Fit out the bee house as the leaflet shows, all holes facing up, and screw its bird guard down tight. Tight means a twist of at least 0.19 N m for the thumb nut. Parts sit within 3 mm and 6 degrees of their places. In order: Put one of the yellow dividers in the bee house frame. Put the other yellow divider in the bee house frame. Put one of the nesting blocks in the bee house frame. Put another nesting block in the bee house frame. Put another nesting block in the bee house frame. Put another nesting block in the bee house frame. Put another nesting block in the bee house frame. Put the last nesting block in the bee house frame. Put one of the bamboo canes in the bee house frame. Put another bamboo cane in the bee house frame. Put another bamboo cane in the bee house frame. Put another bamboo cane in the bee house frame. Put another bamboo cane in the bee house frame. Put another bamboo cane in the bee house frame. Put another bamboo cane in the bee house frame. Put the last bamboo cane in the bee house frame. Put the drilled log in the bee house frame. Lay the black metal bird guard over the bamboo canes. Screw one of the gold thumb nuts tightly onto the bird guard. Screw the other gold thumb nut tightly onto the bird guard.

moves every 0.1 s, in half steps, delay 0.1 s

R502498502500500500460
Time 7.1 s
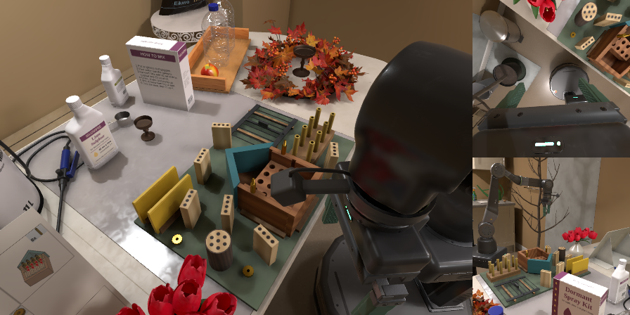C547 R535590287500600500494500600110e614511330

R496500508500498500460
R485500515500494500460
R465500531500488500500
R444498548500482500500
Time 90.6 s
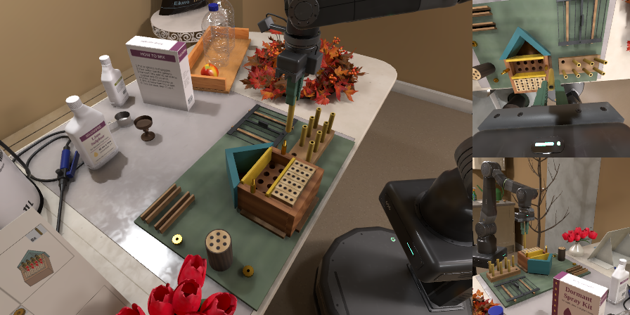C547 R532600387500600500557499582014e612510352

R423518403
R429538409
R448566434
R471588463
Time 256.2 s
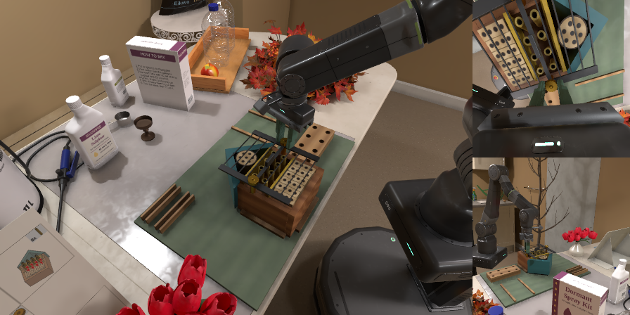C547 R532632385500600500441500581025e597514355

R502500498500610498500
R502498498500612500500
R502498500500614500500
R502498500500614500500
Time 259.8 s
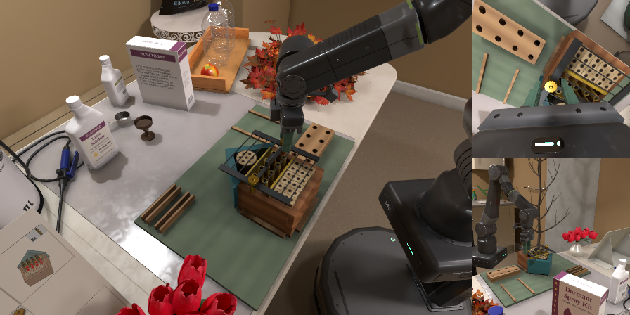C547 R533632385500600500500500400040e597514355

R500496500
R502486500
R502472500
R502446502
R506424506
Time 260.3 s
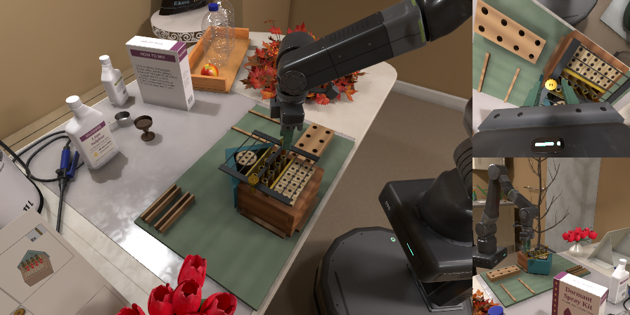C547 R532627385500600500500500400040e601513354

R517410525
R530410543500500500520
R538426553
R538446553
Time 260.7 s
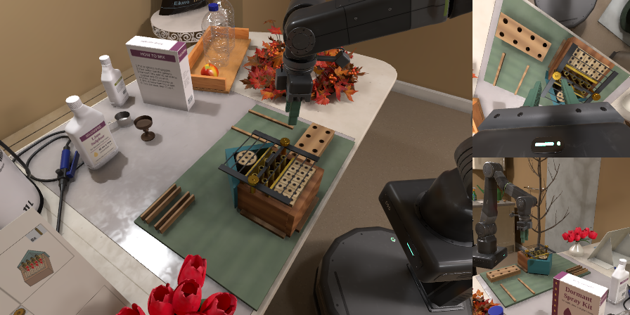C547 R536611390500600500500500400040e610510353

R529464539
R517478525
R508490510
hold
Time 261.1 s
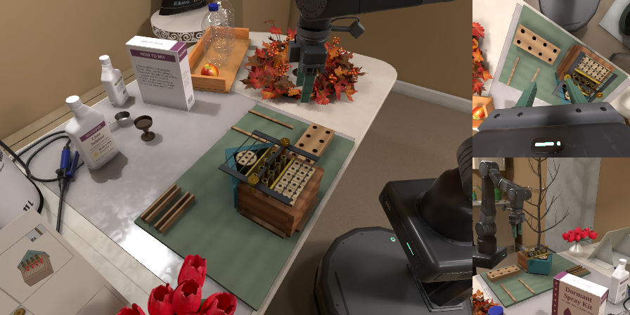C547 R542602399500600500500500400060e616509354

hold
hold
hold
hold
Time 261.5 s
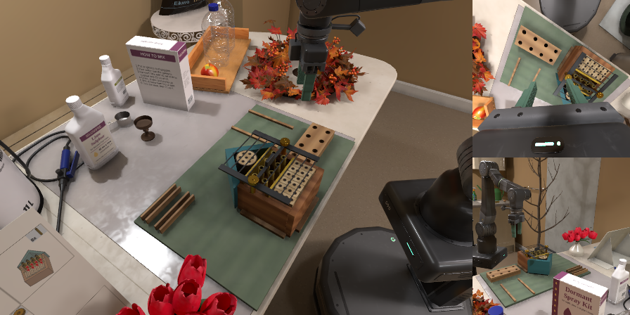C547 R542602400500600500500500400060e616509354

hold
hold
hold
hold
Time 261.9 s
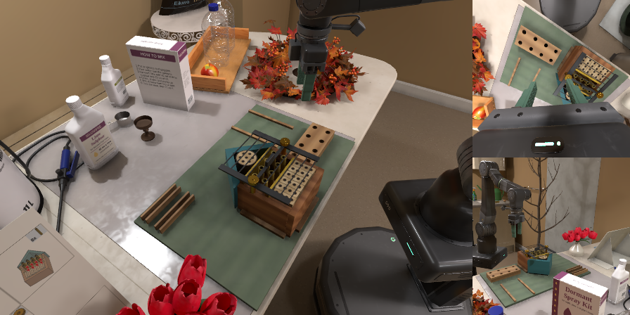C547 R542602400500600500500500400060e616509354

hold
R502498500
done
